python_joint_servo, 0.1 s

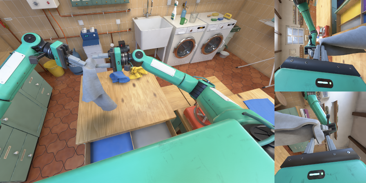R joints 53 30 -54 100 125 -33 -149, 603 49 1242, 10 99 4, -1 -4 100, 42. L joints 66 35 -51 83 135 -91 -159, 582 107 1252, -47 -81 -34, 17 29 -94, 4. Torso joints 771. Base. Camera 129 -21 1555, 59 -17 -78, -28 -96 0
right.servo_j([0.932, 0.532, -0.948, 1.754, 2.178, -0.568, -2.602])
right.gripper.move(0.042)
left.servo_j([1.147, 0.616, -0.886, 1.444, 2.359, -1.593, -2.775])
left.gripper.move(0.004)
torso.move(0.771)
base.move(0.000, 0.000, 0.000)

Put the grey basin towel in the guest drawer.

right.servo_j([0.938, 0.523, -0.953, 1.750, 2.169, -0.562, -2.594])
left.servo_j([1.146, 0.615, -0.885, 1.444, 2.359, -1.593, -2.776])
left.gripper.move(0.000)
